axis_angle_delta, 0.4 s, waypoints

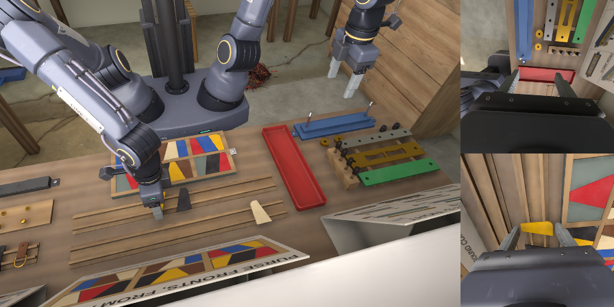R 437 -118 16, 0 0 -100, -100 0 0, 75. L 339 391 232, 0 0 -100, 100 0 0, 75. Camera 847 -46 674, -61 18 -77, 26 97 2

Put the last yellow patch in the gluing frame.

right position: 0.0 0.0 -0.4; rotation: 0.62 -0.76 0.18 0.2
left position: 0.0 0.0 0.0
